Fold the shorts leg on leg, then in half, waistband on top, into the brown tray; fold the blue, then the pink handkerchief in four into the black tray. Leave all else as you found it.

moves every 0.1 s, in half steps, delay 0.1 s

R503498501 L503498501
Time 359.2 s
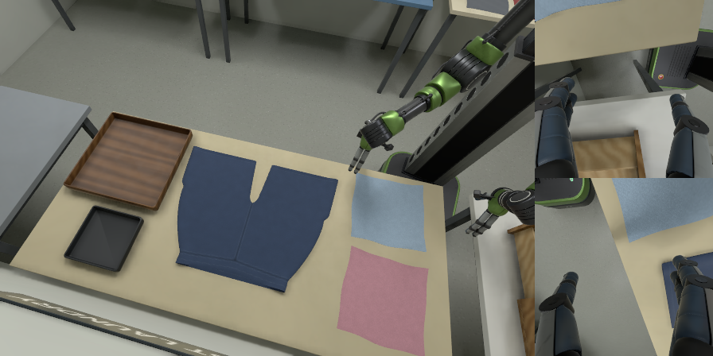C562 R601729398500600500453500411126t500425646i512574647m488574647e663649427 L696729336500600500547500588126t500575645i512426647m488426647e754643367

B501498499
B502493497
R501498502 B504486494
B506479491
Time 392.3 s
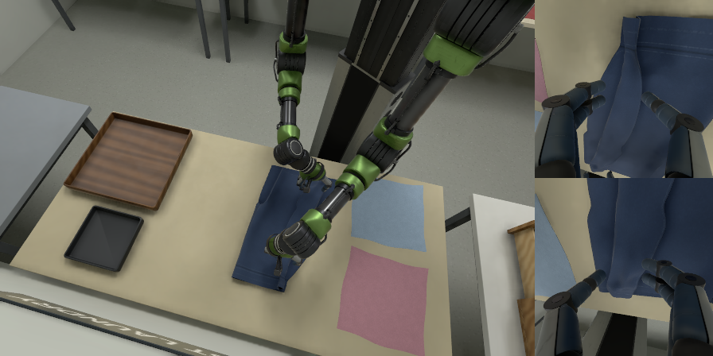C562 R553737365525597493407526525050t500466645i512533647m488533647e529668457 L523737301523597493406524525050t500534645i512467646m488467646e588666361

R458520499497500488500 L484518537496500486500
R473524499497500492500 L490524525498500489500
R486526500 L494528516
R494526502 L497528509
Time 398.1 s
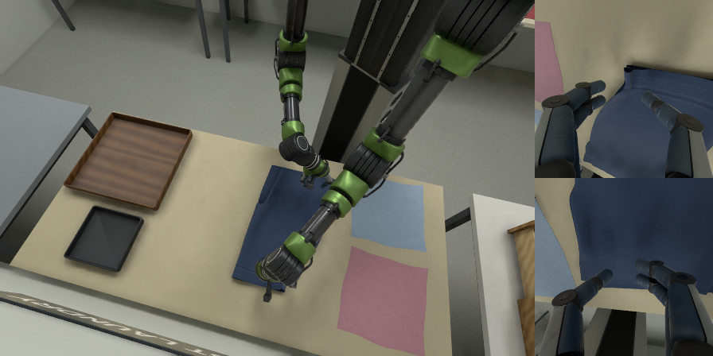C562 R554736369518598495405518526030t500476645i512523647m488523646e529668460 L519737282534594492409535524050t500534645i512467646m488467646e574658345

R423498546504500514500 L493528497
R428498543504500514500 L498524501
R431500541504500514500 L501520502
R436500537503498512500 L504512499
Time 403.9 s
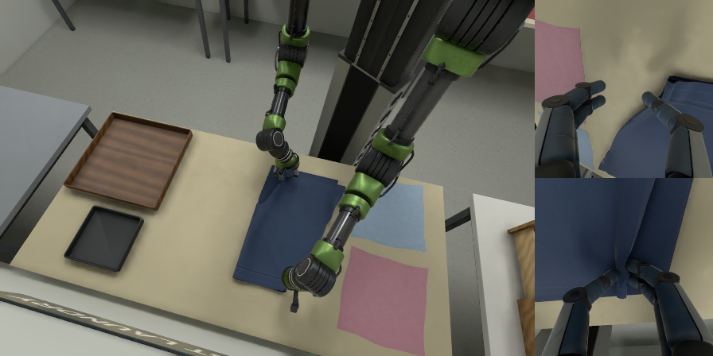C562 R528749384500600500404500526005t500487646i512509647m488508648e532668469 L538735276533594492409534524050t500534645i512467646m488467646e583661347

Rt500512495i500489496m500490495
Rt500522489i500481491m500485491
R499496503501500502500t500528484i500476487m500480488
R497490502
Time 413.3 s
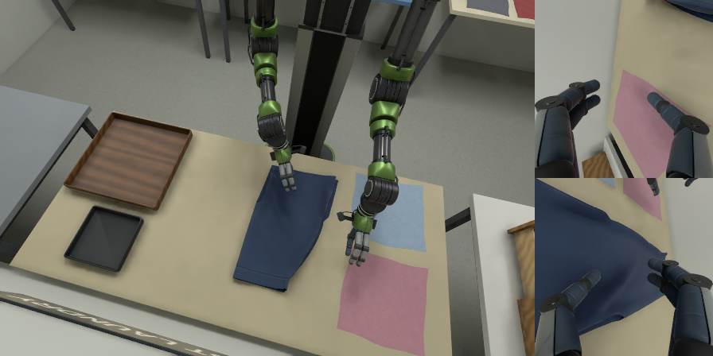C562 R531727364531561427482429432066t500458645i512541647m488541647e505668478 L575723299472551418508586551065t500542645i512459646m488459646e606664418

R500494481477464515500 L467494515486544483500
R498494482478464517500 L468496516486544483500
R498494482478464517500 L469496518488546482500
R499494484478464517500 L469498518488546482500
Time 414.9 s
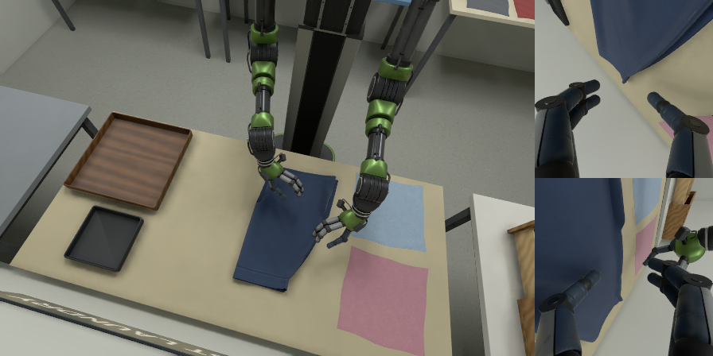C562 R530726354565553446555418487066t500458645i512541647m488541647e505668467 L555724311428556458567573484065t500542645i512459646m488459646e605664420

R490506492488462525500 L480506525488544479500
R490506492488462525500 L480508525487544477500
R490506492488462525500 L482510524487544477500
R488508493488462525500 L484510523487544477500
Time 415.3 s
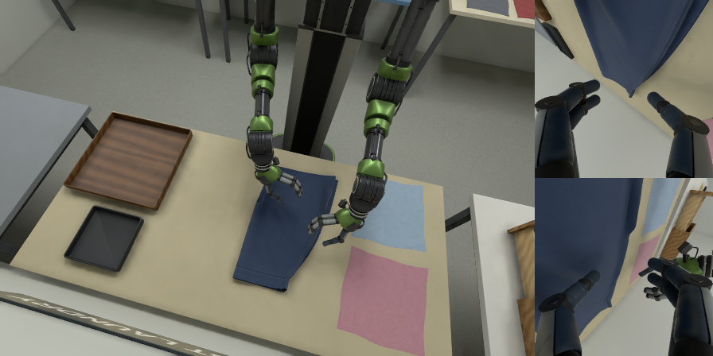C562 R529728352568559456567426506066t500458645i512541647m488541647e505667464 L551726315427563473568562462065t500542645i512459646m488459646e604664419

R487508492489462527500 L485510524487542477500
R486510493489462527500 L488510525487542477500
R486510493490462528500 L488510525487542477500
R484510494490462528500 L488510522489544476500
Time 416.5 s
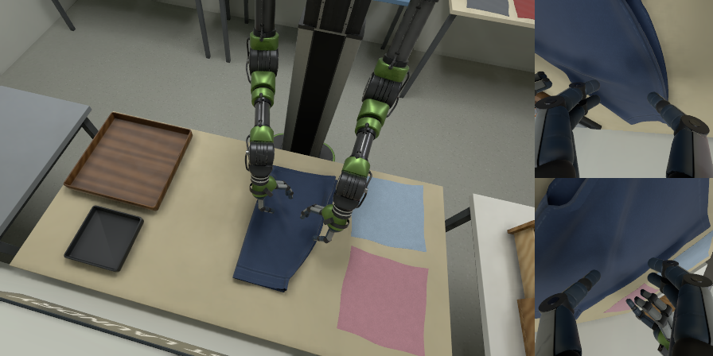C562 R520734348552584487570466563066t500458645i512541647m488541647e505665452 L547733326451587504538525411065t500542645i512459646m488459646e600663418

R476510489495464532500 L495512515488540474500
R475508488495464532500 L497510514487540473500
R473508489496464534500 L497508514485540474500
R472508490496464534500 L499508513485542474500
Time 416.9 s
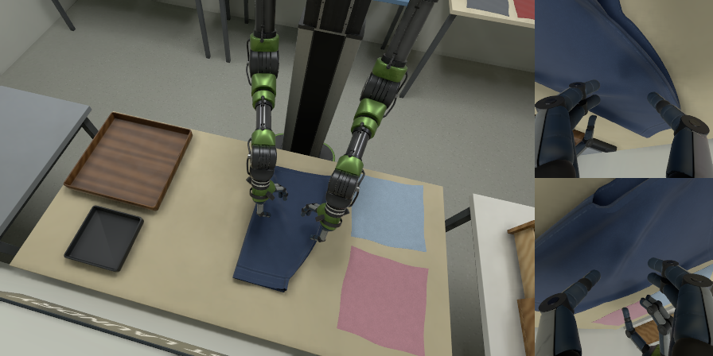C562 R516736347539592494560480577066t500458645i512541647m488541647e505664449 L546735328466594507519515403065t500542645i512459646m488459646e598663418

R471506488496462534500 L498508511487542473500
R471506488496464534500 L497508509487540473500
R472506487498464533500 L496508508487538473500
R474504486498466533500 L498508508488536474500
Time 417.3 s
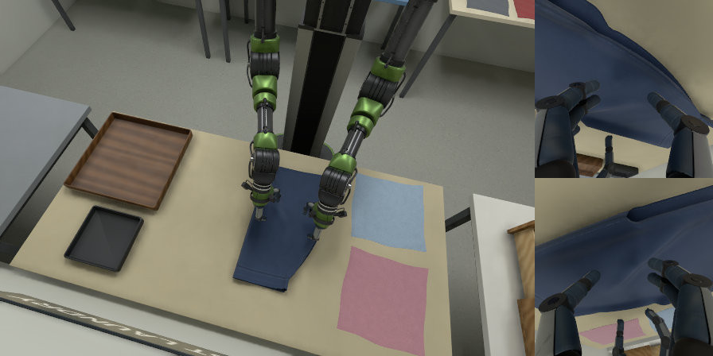C562 R510737344521598498545492589066t500458645i512541647m488541647e505663446 L546737329482598506498506400065t500542645i512459646m488459646e597662418

R477502487498470530500 L500506507487534477500
R479500490498474526500 L499504506490528481500
R483502492499480520500 L499502506493522486500
R488500496500486514500 L499502506495516489500
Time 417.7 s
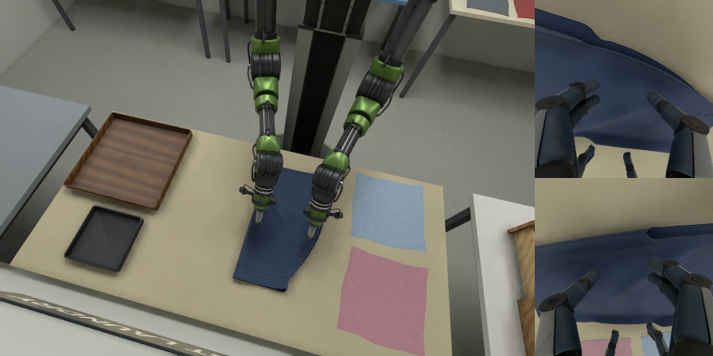C562 R506738342505600500531499595066t500458645i512541647m488541647e506662443 L546738330496600502480501402065t500542645i512459646m488459646e595662419

R493500497 L499500503496510493500
hold
R498498501499498503500
hold
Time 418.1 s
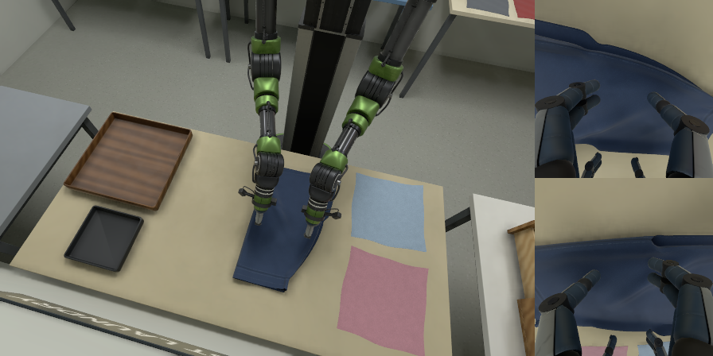C562 R505738341500600500526500597066t500458645i512541647m488541647e506662443 L546738330500600500474500403065t500542645i512459646m488459646e595662419

hold
hold
R501506502 L501506502
R501514502 L501514502
R501524502 L501524502
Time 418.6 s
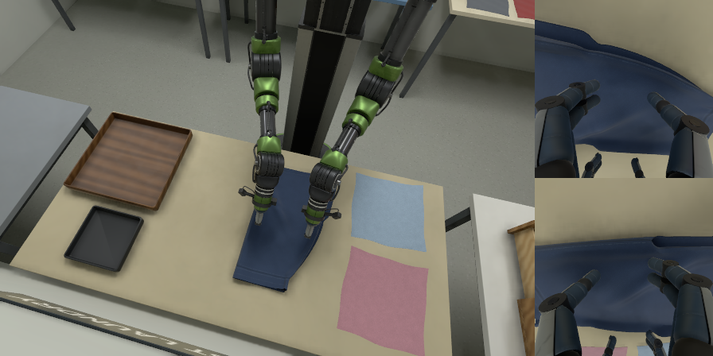C562 R505738341500600500526500597066t500458645i512541647m488541647e506662443 L546738330500600500474500403065t500542645i512459646m488459646e595663419

R501530502 L501530502
R502536499 L501536502
R502536499 L501536502
R501532502 L501532502
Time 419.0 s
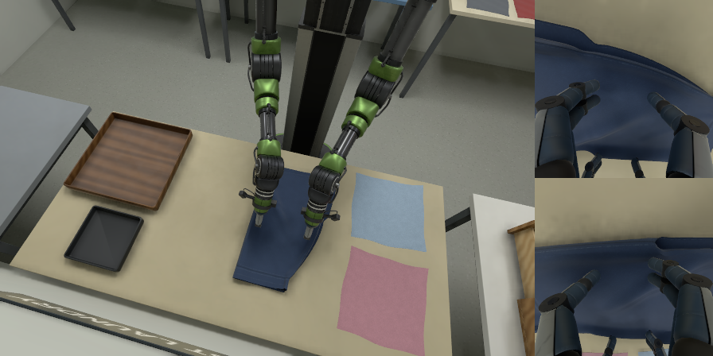C562 R505743341500600500526500597066t500458645i512541647m488541647e506661441 L546743330500600500474500403065t500542645i512459646m488459646e594662418

R501526502 L501524502
L501516502500500500500
R501508502499500498500
hold
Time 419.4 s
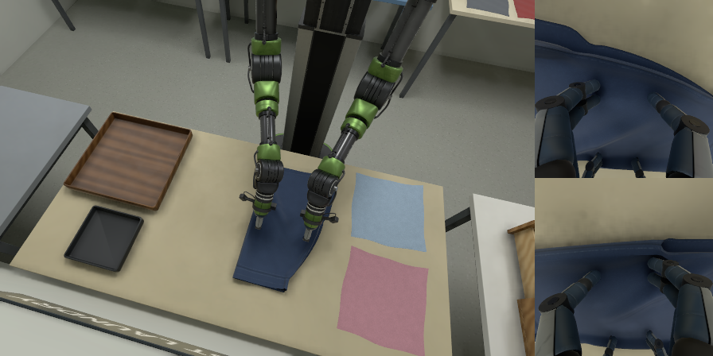C562 R505748341500600500526500597066t500458645i512541647m488541647e507660439 L546748330500600500474500403065t500542645i512459646m488459646e593661417

hold
L499498503
R499498503
R499500503 L499500503
R499502503 L501504502
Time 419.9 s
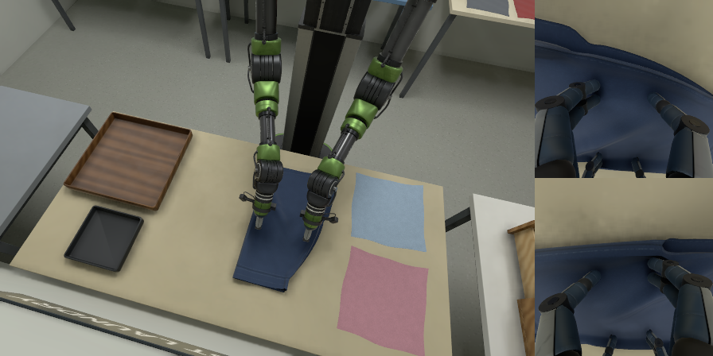C562 R505748341500600500526500597066t500458645i512541647m488541647e506660439 L546748330500600500474500403065t500542645i512459646m488459646e593661416

R499506503 L501506502
R501508502 L501508502
R501510502 L501508502
R501510502 L501510502
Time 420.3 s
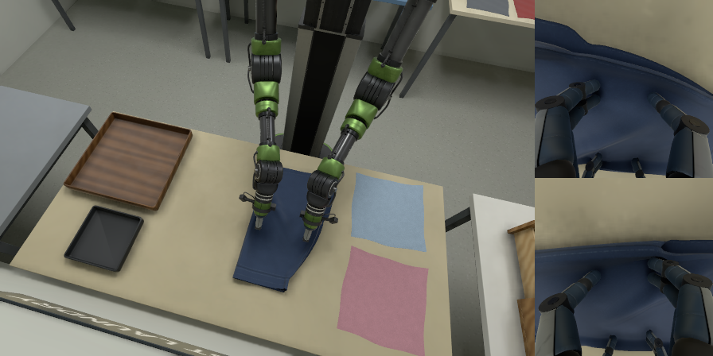C562 R505749341500600500526500597066t500458645i512541647m488541647e506660438 L546749330500600500474500403065t500542645i512459646m488459646e593661416

R499510503
Rt500499500 L501506502
hold
hold
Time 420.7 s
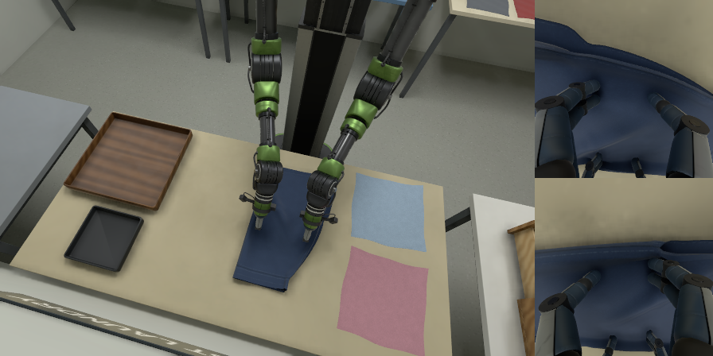C562 R505750341501600500526500597066t500458645i512541646m488541646e506660437 L546750330500600500474500403065t500542645i512459646m488459646e592660415

Rt500504500i500496500m500496500 Lt500496500i500504500m500504500
Rt500505500i500495500m500495500 Lt500495500i500505500m500505500
R499506503t500505500 Lt500495500
Rt500505500i500495501m500495501 Lt500495500i500505500m500505500
Rt500505500m500495501 Lt500495500
Rt500505500 Lt500495500i500505500m500505500
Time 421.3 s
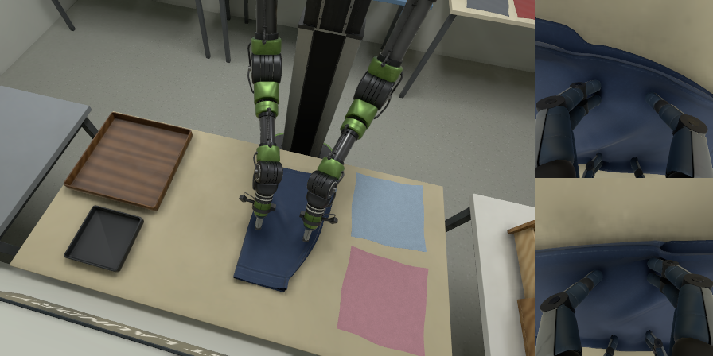C562 R505750341501600500526500597062t500461645i512540646m488540646e506660437 L546750330500600500474500403060t500539645i512461646m488461646e592660415

Rt500505500i500499500m500495500 Lt500495500
R499506503t500505500 Lt500495500i500505500m500505500
Rt500505500m500495500 L501508502t500495500
Rt500505500 Lt500495500i500505500m500500501
Rt500505500m500499500 L501506502t500495500i500500501
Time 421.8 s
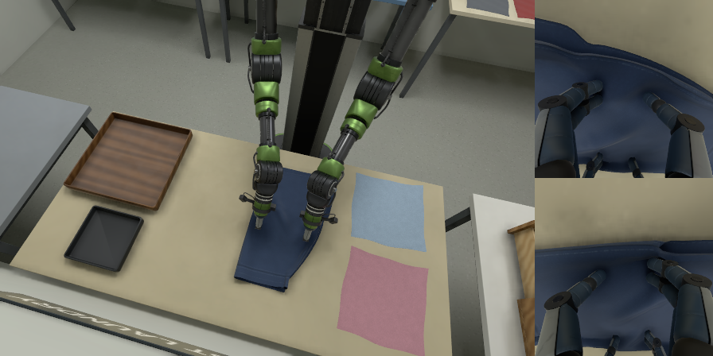C562 R505750341501600500526500597056t500467646i512540646m488539647e506660437 L546750330500600500474500403054t500534646i512463646m488463646e592661415

Rt500505500 Lt500495500
Rt500506500 Lt500495500
Rt500506500i500499500m500499500 Lt500495500
Rt500506499m500499500 Lt500495500
R501508504t500506499i500499500 Lt500495500
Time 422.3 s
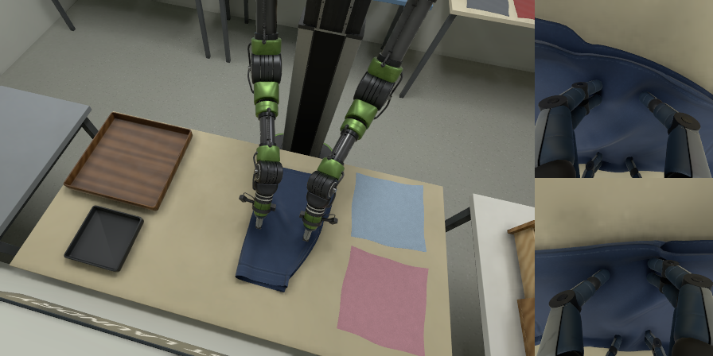C562 R505750341501600500526500597052t500472646i512541646m488540647e506660437 L546749330500600500474500403051t500530646i512462647m488461647e592660415

Rt500506499m500499500 L502506506t500494500m500501500
Rt500505500 Lt500494500
R501506504t500505500 Lt500494500
Rt500505500 Lt500493500
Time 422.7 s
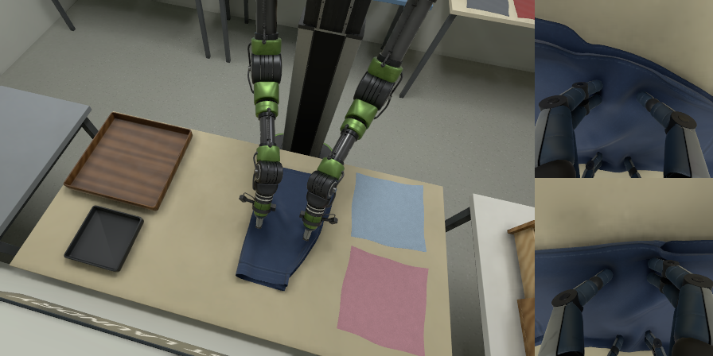C562 R505750341501600500526500597048t500476646i512541646m488540646e506660437 L546749330500600500474500403047t500526646i512463647m488462647e592661415

Rt500506499 Lt500497499i500501500
Rt500506499 Lt500487495i500510498m500510498
R501508504 L502508503t500477490i500519496m500519496
Rt500505500 Lt500473487i500524495m500524495
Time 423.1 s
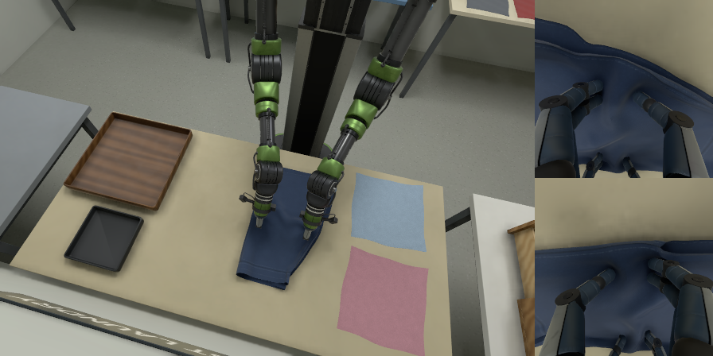C562 R505750341501600500526500597044t500480645i512541646m488540646e506660437 L546750330500600500474500403035t500518644i512466646m488465646e592661415

Rt500505500 L500504500t500480490i500521495m500521495
Rt500505500 Lt500488495i500516496m500516496
Rt500505498i500495500m500496500 L500502500t500492499i500512497m500512498
R502506506t500516493i500486499m500486499 L500504500t500491498i500512497
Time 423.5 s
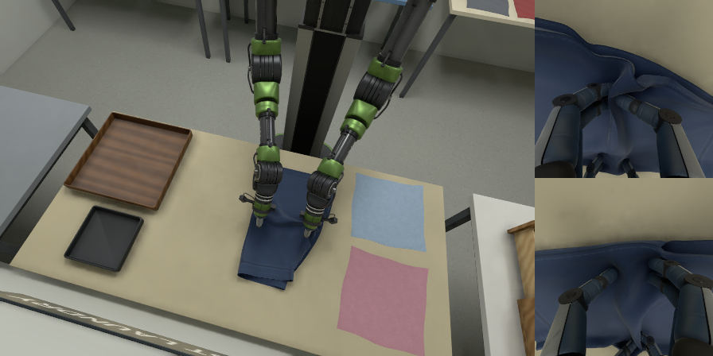C562 R505750341500600500525500597042t500482646i512541646m488540646e506660437 L546750330500600500474500403000t500498636i512483643m488482643e592661415

Rt500525487i500477497m500477496 L500506500t500490496i500514496m500513496
Rt500524487i500476496m500476495 Lt500489495i500515495m500515495
R500506500t500517491i500480495m500481495 Li500516495
Rt500510497i500485497m500486497 Lm500516495
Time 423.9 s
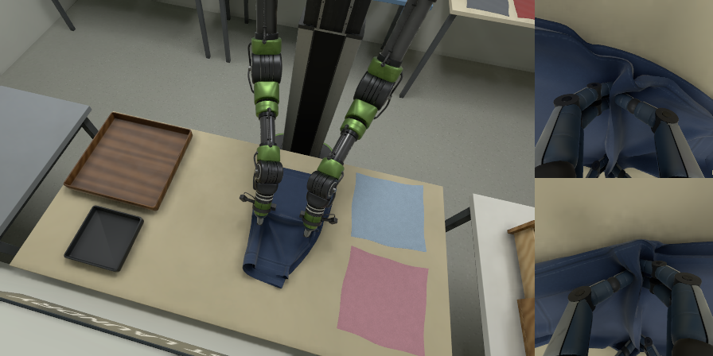C562 R505750341501600500526500597000t500505635i512523644m488521643e506660437 L546750330500600500474500403000t500497637i512482644m488482644e592660415

R500504500t500509498i500487497 L502506503t500489494i500517494
R498506501t500510497i500487497m500486497
Rt500511495i500485496m500485496 Lt500488494
Rt500511494i500484495m500484495 Li500517494m500517494
R499508503t500512494i500483495m500483495 Lt500488493
Rt500512493 Lt500488493i500518493
R499506503m500482494 Li500519493
Ri500482494m500481494
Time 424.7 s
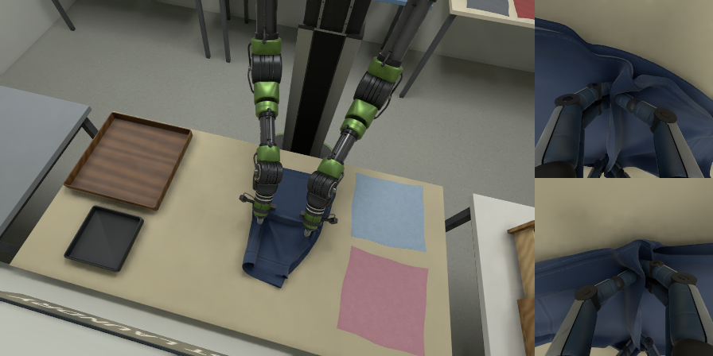C562 R505750341501600500526500597000t500508638i512522645m488522645e506660437 L546750330500600500474500403000t500496638i512482645m488482645e592660415

Lt500487493
Lm500518493
Rt500512493 L502506503
hold
Rt500513492 Lt500487492
Ri500481494m500481493
R501506504
hold
hold
Ri500481493 L501508504
hold
hold
L502506503
hold
R499508503
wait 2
L501508502
hold
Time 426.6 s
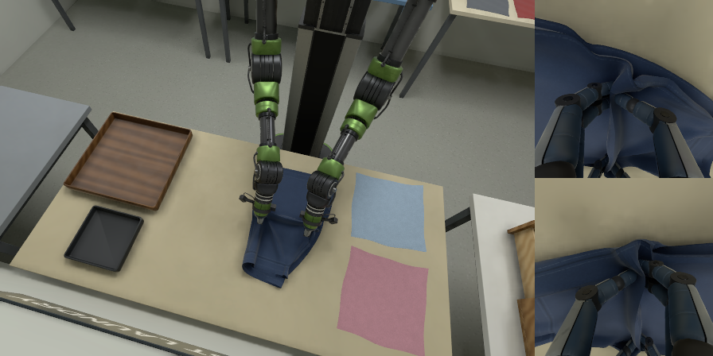C562 R505750341501600500526500597000t500508638i512522646m488522646e506660437 L546750330500600500474500403000t500496639i512482645m488482645e592660415

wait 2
Rt500512492i500482493 Lt500488493m500518493
Rt500499500i500490497m500490497 Lt500501500i500509497m500509497
Rt500473507i500507500m500507500 Lt500526507i500491501m500491501
Rt500453507i500519501m500519501 Lt500542507i500478501m500478501
R499506503t500456505i500522501m500522501 Lt500540505i500474501m500475501
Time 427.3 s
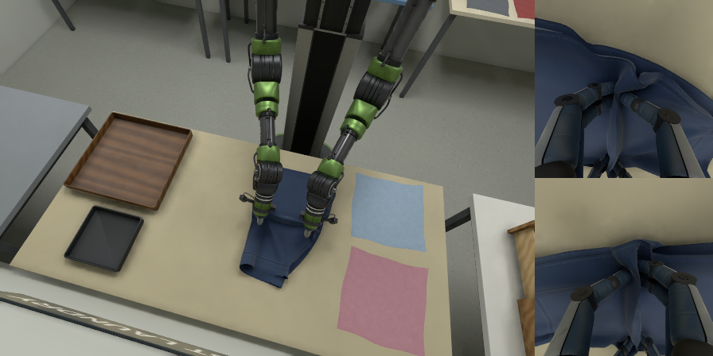C562 R505750341501600500526500597012t500494643i512523645m488523645e506660437 L546750330500600500474500403012t500509643i512480645m488480645e592660415

Rt500461499i500522501m500522501 Lt500536500i500475501m500475501
Rt500472497i500518500m500517500 L503508508t500528498i500480500m500481500
Rt500480497i500514500m500514500 Lt500521497i500484500m500484500
Ri500513501 Li500487500m500487500
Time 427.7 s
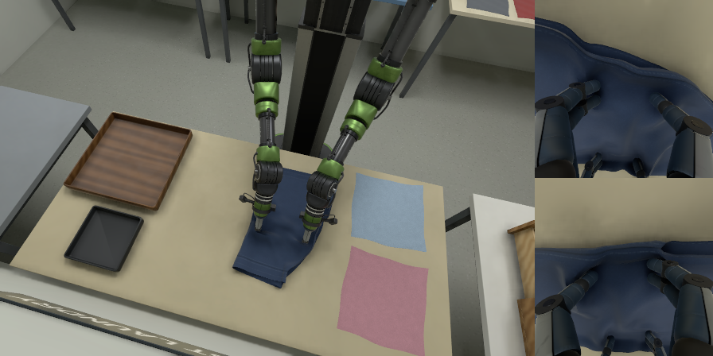C562 R505750341501600500526500597070t500453644i512540645m488541646e506660437 L546750329500600500474500403071t500547645i512459646m488459646e592660415

R501506504t500489500m500510501 Lt500503500i500496501m500496501
R501504504t500491500i500512501 L504506507t500484502i500510501m500510501
Rt500502502i500500501m500500501 L504504507t500470500i500520499m500520499
R499504503t500509501i500494500m500493500 Lt500463495i500527496m500527496
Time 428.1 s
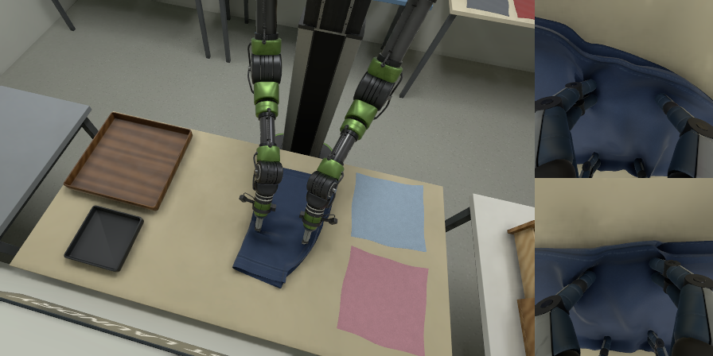C562 R505750341501600500526499597076t500452644i512543646m488547646e506660437 L546750330500600501474501403074t500548645i512457646m488457646e592660415

R499504503t500515500i500489500m500488500 Li500523496m500523496
Rt500518498i500486499m500485499 Lt500485497i500516498m500516498
Rt500512499 Lt500497502i500507501m500507501
Ri500490500m500490500 Lt500502503i500503502
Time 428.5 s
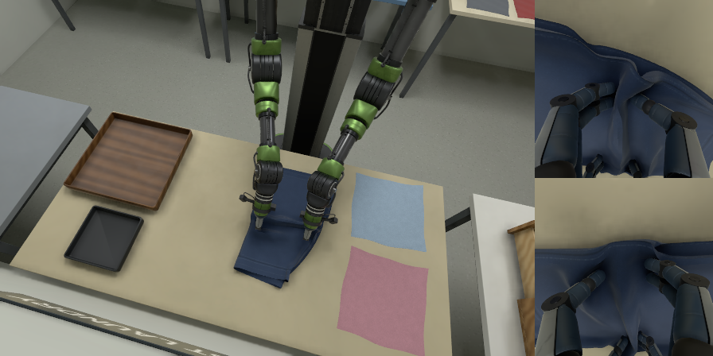C562 R505750341501600501526499597051t500468644i512534646m488537646e506660437 L546750330500600500474500403018t500517640i512482643m488482643e592661415

Ri500493500m500493500 L498502501t500503503m500501502
R500502500t500500501 Lt500503502i500501501
Lt500503502i500500501
Rt500499501i500498500 L500504500
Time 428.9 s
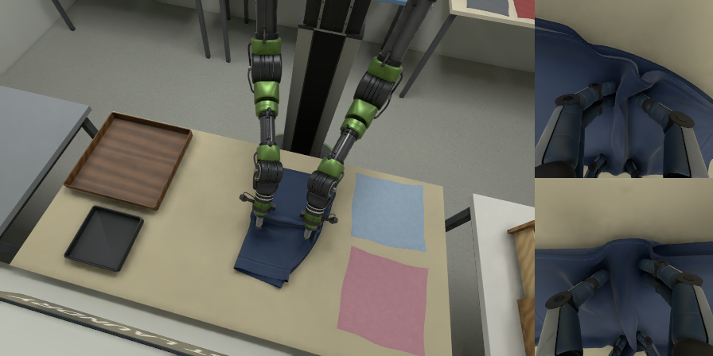C562 R505750341501600500526500597043t500470645i512528646m488532646e506660438 L546750330500600500474500403020t500519644i512483645m488482645e592661415

Rm500497500 Lt500503501i500500501m500500501
R500504500 L500502500t500503501
Rt500499500m500498500 Li500500501
Lt500503501
R500502500t500498500
hold
Ri500499500 L499502503
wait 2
Lm500500501
hold
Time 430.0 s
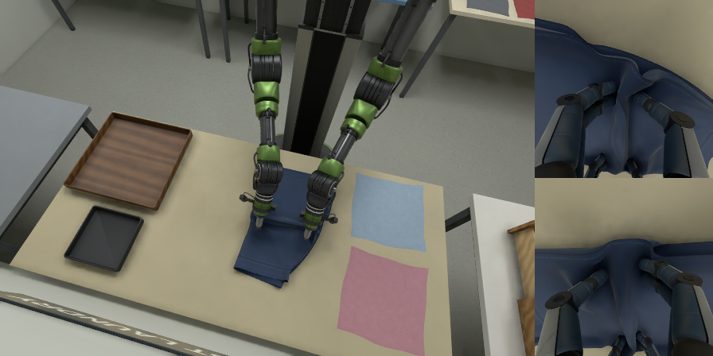C562 R505750341500600500526500597045t500469645i512529646m488533646e506660438 L546749330500600500474500403022t500522645i512482646m488482646e592661415

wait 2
Rt500498501i500500501m500499501 Lt500503501i500497501m500497501
Rt500493501i500506501m500504501 Lt500511501i500488501m500488501
Rt500488501i500512501m500509501 Lt500520501i500478501m500478501
Rt500488500i500514500m500510500 Lt500520500i500476500m500476500
Rt500490500i500514500m500511500 L502504503t500517499i500478499m500477499
Rt500493500i500512500m500510500 Lt500512499i500482499m500482499
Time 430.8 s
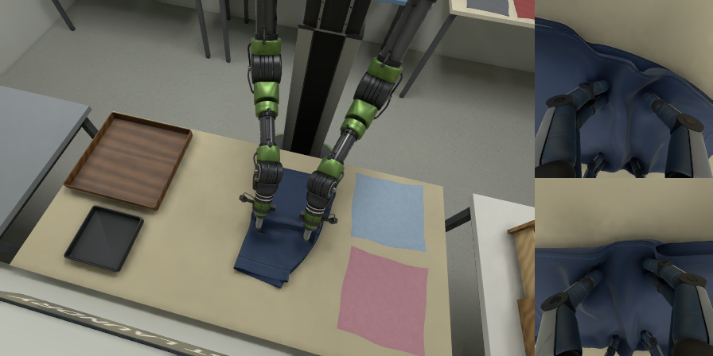C562 R505749341501600500526500597061t500459646i512536646m488537647e506660437 L546749330500600500474500403053t500538646i512467647m488468647e592661415

Rt500495500i500510500m500508500 Lt500508500i500487499m500486499
Rt500496499i500508500m500506499 Lt500505500i500490499m500490499
Rm500505499 Li500494500
Lt500497500i500503501m500503501
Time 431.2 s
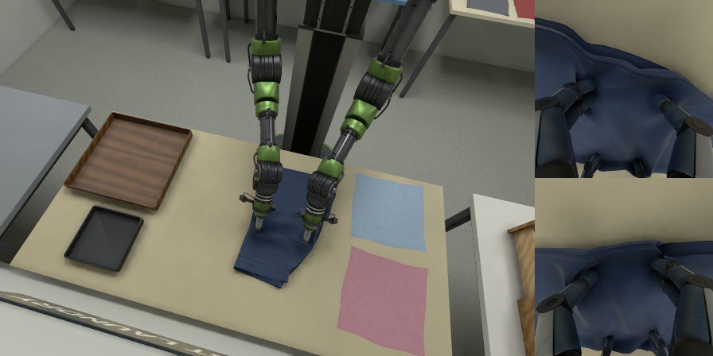C562 R505750341500600500526500597074t500454646i512545646m488545646e506660438 L546750330500600500474500403079t500548645i512452645m488452646e592661415

R501502504t500498500m500503500 L502500503t500489500i500511501m500511501
Rm500501500 Lt500482499i500516500m500517500
Rt500499500i500504500 Lt500481498i500517499m500517499
Rt500501500i500502500 Lt500488498i500513499m500513499
